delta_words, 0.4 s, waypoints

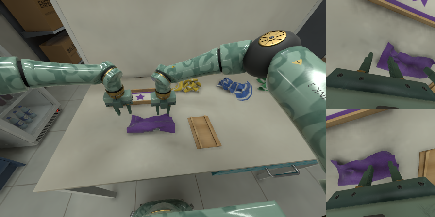R 0 443 365, 0 100 1, 99 0 10, 42. L -193 426 351, 0 100 -1, 98 0 18, 43. Base. Head -6 49. Camera 1310, 0 75 66, 100 0 0

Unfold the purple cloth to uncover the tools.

R right 16 up 1 away 17 tipaway 0 close 2 L right 20 down 11 away 10 cw 3 close 2 B500500500
